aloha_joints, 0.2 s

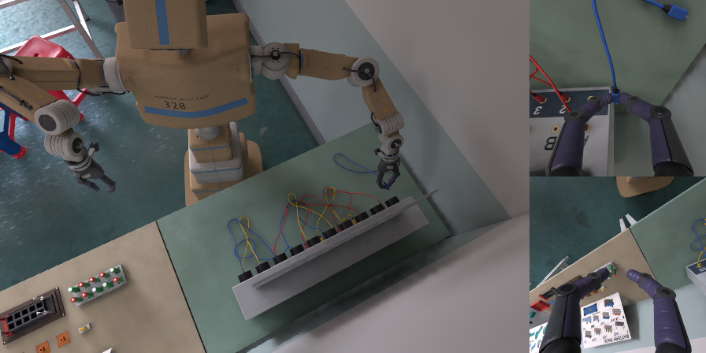R joints -28 141 49 122 -67 28 90, 362 -303 1167, 20 -4 -98, 26 97 1, 25, tips 0 -21 146, 0 21 147. L joints 72 84 -106 64 -29 9 9, 367 721 901, 47 16 -87, -32 95 0, 6, tips 0 9 145, 0 -13 145. Torso joints 575. Base. Camera 731 167 2144, -34 4 -94, 11 99 1
[1.265, 1.464, -1.842, 1.125, -0.498, 0.155, 0.153, 0.05, 0.000, 0.009, 0.145, 0.000, -0.013, 0.145, -0.491, 2.468, 0.856, 2.137, -1.173, 0.482, 1.569, 0.20, 0.000, -0.021, 0.146, 0.000, 0.021, 0.147, 0.575, 0.000, 0.000, 0.000]

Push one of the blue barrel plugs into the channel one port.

[1.166, 1.343, -1.901, 0.997, -0.354, 0.194, 0.242, 0.00, 0.000, -0.007, 0.137, 0.000, 0.009, 0.134, -0.491, 2.467, 0.856, 2.139, -1.174, 0.482, 1.569, 0.19, 0.000, -0.020, 0.146, 0.000, 0.021, 0.147, 0.575, 0.000, 0.000, 0.000]
